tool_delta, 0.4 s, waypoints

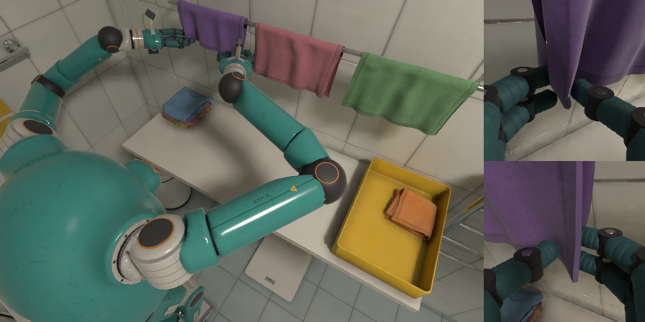R -27 465 764, 1 22 97, 99 15 -5, 10, tips 0 -13 143, 12 14 145, -12 14 145. L -183 465 862, 90 22 37, 40 -13 -91, 8, tips 0 13 144, 12 -12 145, -12 -13 145. Base. Camera 1667, -2 79 61, 100 2 0

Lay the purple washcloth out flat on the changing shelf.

R500500500500500500505t500497502i500501502m500502502 L500500500500500500503t500502501i500499501m500499501 B500500500
